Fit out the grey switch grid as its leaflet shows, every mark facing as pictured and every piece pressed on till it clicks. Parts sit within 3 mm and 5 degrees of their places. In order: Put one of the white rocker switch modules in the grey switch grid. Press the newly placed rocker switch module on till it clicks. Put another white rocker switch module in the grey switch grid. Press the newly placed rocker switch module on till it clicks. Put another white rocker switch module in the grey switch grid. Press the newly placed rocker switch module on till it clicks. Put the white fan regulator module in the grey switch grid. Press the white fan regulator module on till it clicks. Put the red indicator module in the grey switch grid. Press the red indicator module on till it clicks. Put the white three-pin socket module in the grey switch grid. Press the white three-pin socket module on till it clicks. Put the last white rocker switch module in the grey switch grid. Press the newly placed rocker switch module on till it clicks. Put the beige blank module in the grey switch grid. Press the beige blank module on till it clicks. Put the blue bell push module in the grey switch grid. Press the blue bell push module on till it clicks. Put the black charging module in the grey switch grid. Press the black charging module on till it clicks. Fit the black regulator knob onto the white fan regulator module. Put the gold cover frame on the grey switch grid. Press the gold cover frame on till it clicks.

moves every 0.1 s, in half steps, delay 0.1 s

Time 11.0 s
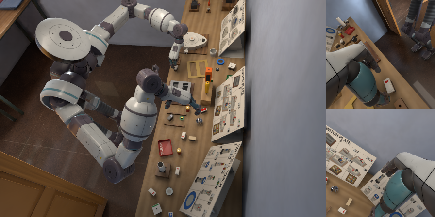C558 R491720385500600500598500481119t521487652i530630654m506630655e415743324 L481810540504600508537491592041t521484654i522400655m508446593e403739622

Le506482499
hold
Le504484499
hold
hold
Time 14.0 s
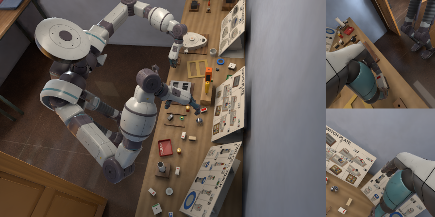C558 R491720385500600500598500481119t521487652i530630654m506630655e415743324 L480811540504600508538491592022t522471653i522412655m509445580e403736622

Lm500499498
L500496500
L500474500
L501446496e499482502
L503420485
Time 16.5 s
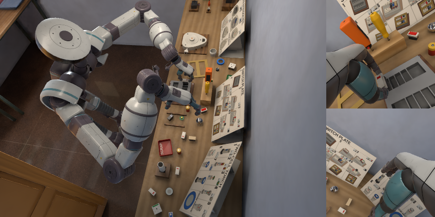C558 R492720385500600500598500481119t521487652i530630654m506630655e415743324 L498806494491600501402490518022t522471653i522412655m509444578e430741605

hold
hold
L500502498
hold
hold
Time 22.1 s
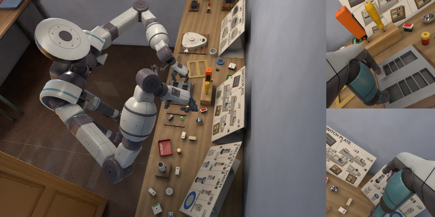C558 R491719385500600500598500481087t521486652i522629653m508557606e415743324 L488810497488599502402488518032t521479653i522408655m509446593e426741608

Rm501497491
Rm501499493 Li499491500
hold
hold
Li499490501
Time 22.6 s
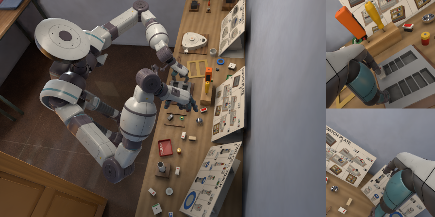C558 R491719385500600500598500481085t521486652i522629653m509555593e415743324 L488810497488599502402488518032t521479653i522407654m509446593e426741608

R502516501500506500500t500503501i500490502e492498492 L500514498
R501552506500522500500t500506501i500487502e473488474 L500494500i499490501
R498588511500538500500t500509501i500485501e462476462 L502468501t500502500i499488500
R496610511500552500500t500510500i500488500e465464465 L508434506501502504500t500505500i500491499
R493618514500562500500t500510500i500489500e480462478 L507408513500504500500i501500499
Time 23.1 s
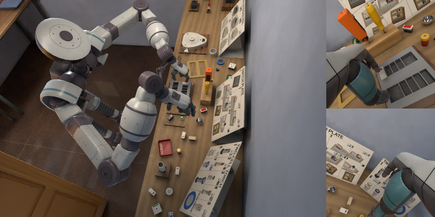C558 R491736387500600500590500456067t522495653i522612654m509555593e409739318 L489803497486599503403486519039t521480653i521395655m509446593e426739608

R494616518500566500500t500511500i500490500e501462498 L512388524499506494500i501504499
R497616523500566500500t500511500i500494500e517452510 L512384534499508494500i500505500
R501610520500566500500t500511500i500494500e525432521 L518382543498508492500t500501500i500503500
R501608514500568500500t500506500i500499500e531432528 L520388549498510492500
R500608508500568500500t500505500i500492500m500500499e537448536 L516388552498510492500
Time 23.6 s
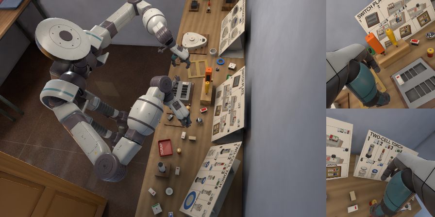C558 R490766392500600500548500412047t522511653i522602654m509555593e413724321 L493773507493600502404493526041t521484653i521399654m509446593e417729615

R499612506500568500500t499500500i500499500e544466545 L514392552498508492500
R498614509500566500500t500503500e548466554 L516398550498508492500
R498614511500564500500t500503500e549468558 L515412544499506494500
R499608513500560500500t500504500e547476559 L513430536497504497500
R499598513500550502500m500500501e542482556 L510452524
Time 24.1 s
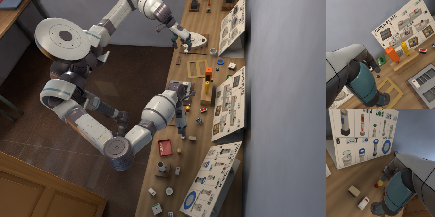C558 R489799395501600500486500401042t521515653i522600654m509555592e425717335 L497746519499600500405500532041t521484653i521400654m509446593e410724619

R498578511500534500500e534482549 L505476513500502498500
R497558505500520500500e522494532
R499526502500508500500
hold
L500500498
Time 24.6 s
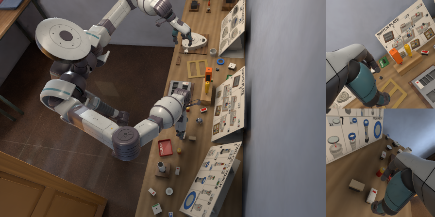C558 R489809396500600500473500404041t521516653i522600654m509555593e430715342 L497744520500600500406500533041t521484653i521400654m509446593e409723619

R500500500
R500512500t500503500i499497500
R500538500t500502500i500498500m500500499
R502558500500500502500t501509500i501491500m500500497
R502560501t500501500i500498500m500500499
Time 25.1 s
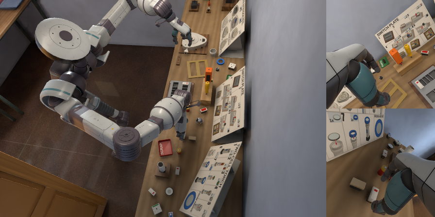C558 R489818396499600500473500404034t522521653i522595655m509555592e431719342 L497745520500600500406500533041t521484653i521400654m509446593e409723619

R502544501t500504500i500495500e506518507
R500522502t499498500i499502500m500500502e503508503
Rt500499500
hold
Rt500503500i500497500
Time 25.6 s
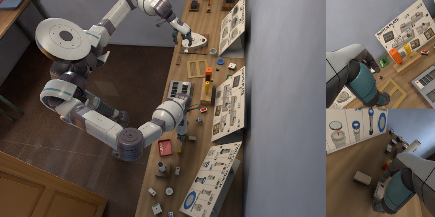C558 R489822396500600500473500404035t521520653i521596655m509555593e432722343 L497744520500600500406500533041t521484653i521400654m509446593e409723619

Rt500507500i501493500
Rt500510500i501490500
Rt500506500i501494500 L500500500
Rt500504499i500496499m500500499
Rt501512497i502488497m500499496
Rt502521495i503479495
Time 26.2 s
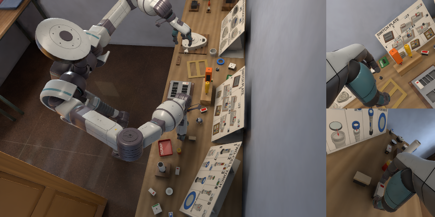C558 R489822396500600500473500404024t521527653i522588654m509554592e432722343 L497744520500600500406500533041t521484653i521400654m509446593e409723619

Rt502522495i503479495m500500496
R500494500t502522495i503478495m500500496
R502482500m500500496
R502464500m500500496
R502444500t502523495m500500496e492464494
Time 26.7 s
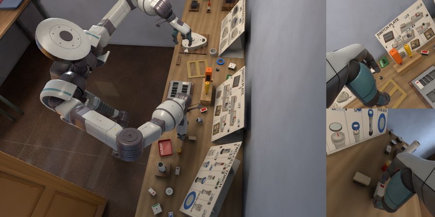C558 R490818396500600500473500404022t521528653i522587654m509554585e432720343 L498745520500600500406500533041t521484653i521400654m509446593e409723619

R502444501
R502466501m500500496
hold
hold
Rm500501498
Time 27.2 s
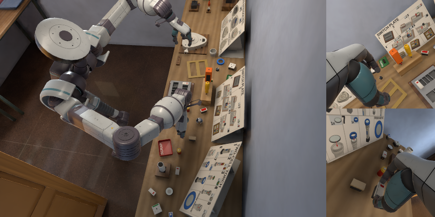C558 R490810396500600500473500404022t521528653i522587654m509554580e431716342 L498745520500600500406500533041t521484653i521400654m509446593e409723619

hold
R498498500
R501474512e503466512
R505446530500496500500e509436531
R508436566500478500500e517438543
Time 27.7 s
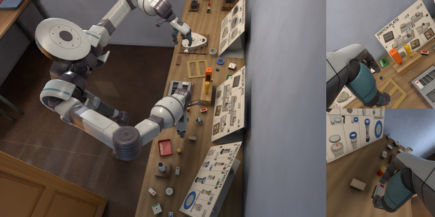C558 R490807397500600500473500404023t521528653i522587654m509555579e432709345 L498744520500600500406500533041t521484653i521400654m509446593e409723619

R505452600500458500500e523458554
R506472618500444500500e529476561
R506486622500438500500e530482565
R506498620500436500500e528486565
R506500620501434498500e522484558
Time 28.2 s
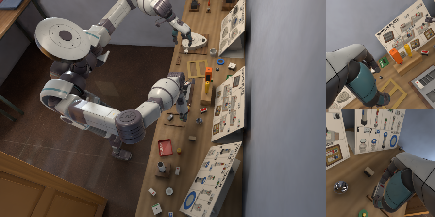C558 R492798428499600499523500403022t521528653i522587654m509555579e439701362 L498744520500600500406500533041t521484653i521400654m509446593e409723619

R505504614501434498500e518490549
R507498607502434500500e516502539
R509500605502434500500e513508528
R509502605504434499500e512506532
R512502610504436499500e513504536 Le500500500
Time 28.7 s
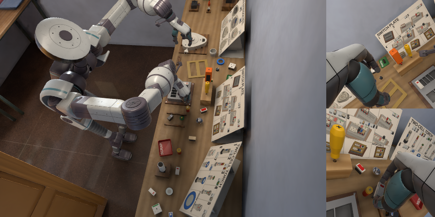C558 R494798457499600499574500433022t521528653i522587654m509555579e444701374 L497744520500600500406500533041t521484653i521400654m509446593e409723619

R513500616504436499500e514506540
R511502615503440497500e513504544
R504516604503448497500e514516542
R503528580504464499500e513524536
R506532552504480499500
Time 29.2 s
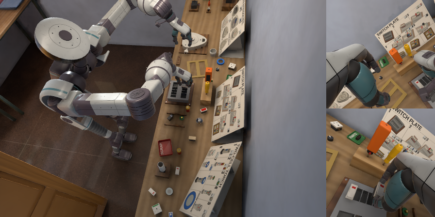C558 R496800483500600499597500474022t521528653i522587654m509555579e447703387 L497745520500600500406500533041t521484653i521400654m509446593e409723619

R504532526504490499500
R502518510
R500508500502500500500
hold
hold
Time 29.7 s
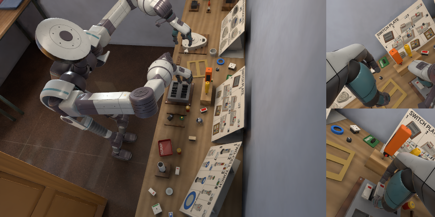C558 R497805489500600501598500480022t521528653i522587654m509555579e448707388 L497744520500600500406500533041t521484653i521400654m509446593e409723619

hold
R500510502
R501518504
R501520504
R502516501
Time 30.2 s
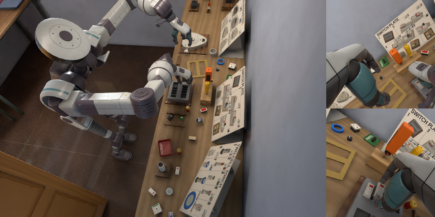C558 R497809489500600501598500480022t521528653i522587654m509555579e449709389 L498745520500600500406500533041t521484653i521400654m509446593e409723619

R502514500
R500514500e501502504
R500514500
R500514498
hold
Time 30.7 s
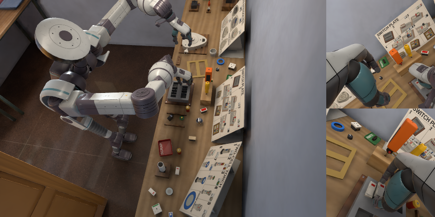C558 R497812489500600501598500480022t521528653i522587654m509555579e449711390 L497744520500600500406500533041t521484653i521400654m509446593e409723619

hold
hold
hold
R500508500
R500512502t502517496i502484496
Rt501506499i501494499
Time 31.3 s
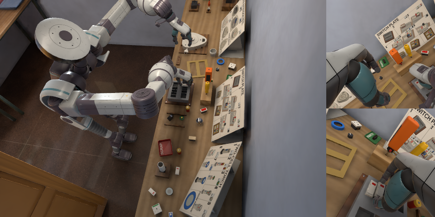C558 R497813489500600501598500480023t521528653i522587654m509555579e449712390 L497744520500600500406500533041t521484653i521400654m509446593e409723619

Rt500499500i500501500
hold
Rt500499500i500501500
hold
Rt500497500i500502500
Rt500495500i499505500m500499504
Rt500494500i499506500m500500507
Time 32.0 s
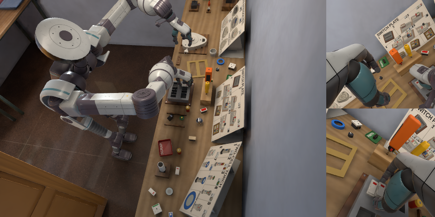C558 R497814489500600501598500480029t521524653i522591654m509555580e450712390 L498744520500600500406500533041t521484653i521400654m509446593e409723619

Rt501497500i500503500m500501509
R500496500i500501500m500500508
R500474498m500500506
R498452499t500501500m500499504e494470493
R482460502502500508500m500500503e494472493
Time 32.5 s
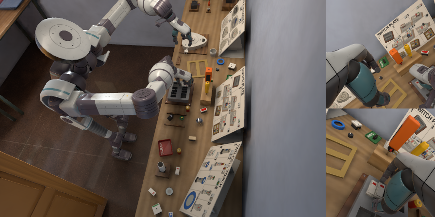C558 R497808489500600501598500480033t522521653i522595654m509555591e449709389 L498745520500600500406500533041t521484653i521400654m509446593e409723619

R465486506502500516500
R459500508503500520500
R460504505503500520500
R476510504
R490520500
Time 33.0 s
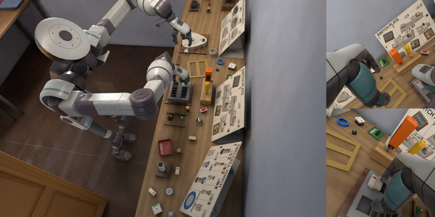C558 R487807491486599503597514480033t521521653i522595654m509555593e449710387 L498745520500600500406500533041t521484653i521400654m509446593e409723619

R498526500e503512505
R500528500e503512505
R500532500499500504500e503516505
R502530500
R498528500i500502501
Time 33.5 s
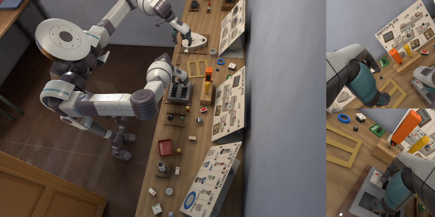C558 R488810490488599503597512480031t521521653i522592654m509555593e449711388 L497744520500600500406500533041t521484653i521400654m509446593e409723619

hold
Ri499505501
Ri499505501
R499522502i499505502
R499506502i499506502
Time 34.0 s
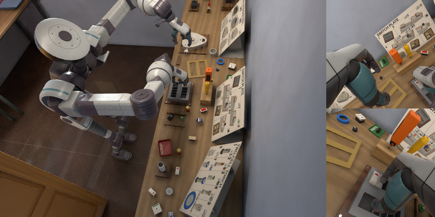C558 R488810490489599503597511480032t521521653i522592654m509555593e449711388 L497744520500600500406500533041t521484653i521400654m509446593e409723619

R499482502t500498500i499508502
R499446496501494506500t500495500i500511500e491462481
R498412484500486502500t500495500i500506499 Le500496500
R490398457498474500500t500496500i500501499
R484400432498464499500i500498499
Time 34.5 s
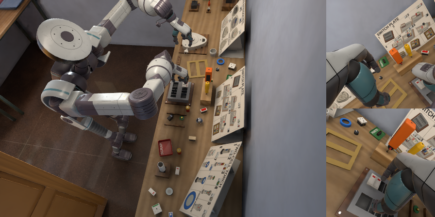C558 R487797489487599501598514487041t521517653i521603655m509555593e445700381 L498744520500600499406500533041t521484653i521400654m509446593e409723619

R470432400498458500500
R463458381498456500500e434476353
R463482371498454499500e423490348
R467496370498452499500e415506352
R467504372498450499500e409520361
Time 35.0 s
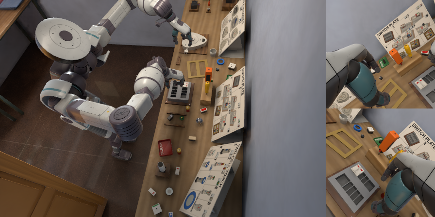C558 R478784457491599493595511530041t521516653i521601654m509555593e427695344 L498745520500600500406500533041t521484653i521400654m509446593e409723619

R468504374500450498500e399518370
R467506370500448498500e388524375
R468502364500448498500e378526383
R467500368500448498500e376532396
R466496376500450498500e383530415
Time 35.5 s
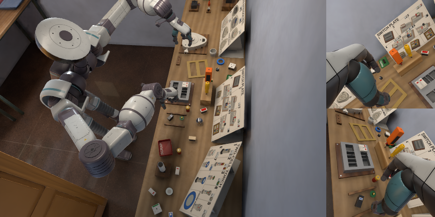C558 R470784426498599489574509567041t521516653i521601654m509555593e397701312 L498745520500600499406500533041t521484653i521400654m509446593e409723619

R468496384500452500500e390534427
R473496385500454500500e396552436
R474500383500454500500e405570447
R471500379502452500500e407558456
R468502374502448500500
